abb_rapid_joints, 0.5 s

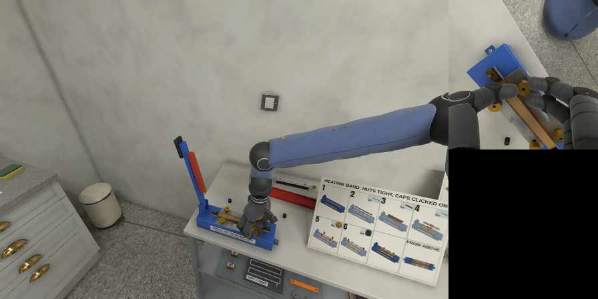R joints 99 23 -114 116 -68 -1 50, 626 -34 84, 0 -1 -100, -66 75 0, 12, tips 0 -20 158, 15 15 160, -15 15 160. Torso joints 729. Camera 146 10 766, 83 14 -54, 16 -99 0
MoveAbsJ [99.4,23.1,-114.2,116.3,-68.3,-1.3,49.5], vmax, fine, tool0;
g_MoveTo 12.2;
Set_thumb [0.0,-19.7,158.3];
Set_index [15.2,15.2,160.1];
Set_middle [-15.2,14.8,160.0];
Set_torso [729.1];

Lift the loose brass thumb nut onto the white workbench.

MoveAbsJ [100.6,22.6,-115.9,116.5,-66.6,-0.9,32.0], vmax, fine, tool0;
g_MoveTo 0.0;
Set_thumb [0.0,-12.6,155.1];
Set_index [15.2,9.3,156.9];
Set_middle [-15.2,8.9,156.8];
